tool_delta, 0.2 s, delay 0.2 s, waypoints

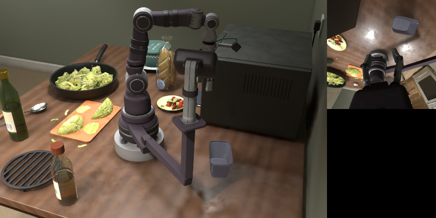R 124 470 948, -5 100 -1, 36 1 -93, 52. Camera 719, 0 51 86, 100 0 0

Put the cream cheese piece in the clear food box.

R476400544502488513488
